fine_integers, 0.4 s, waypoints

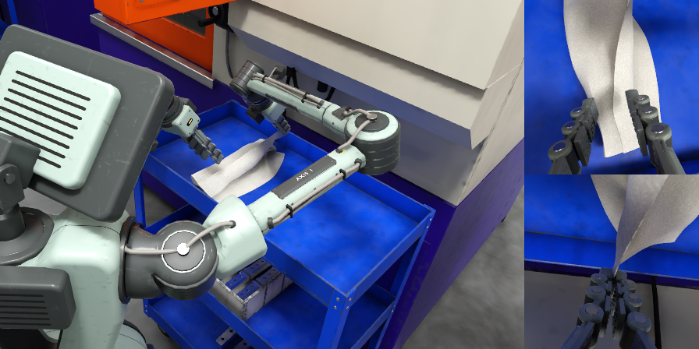R 661 -408 832, 49 -44 -76, 73 68 8, 2. L 557 -229 810, 26 -53 -81, -66 -71 25, 34. Camera -370 -254 1450, 80 -9 -60, -4 -99 10
66131,-40844,83186,10042,22297,-2731,165,55667,-22882,80982,24900,-8650,6038,3376

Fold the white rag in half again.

66593,-41973,83486,10101,21123,-2510,18,57468,-22521,81178,23537,-7906,4896,3377
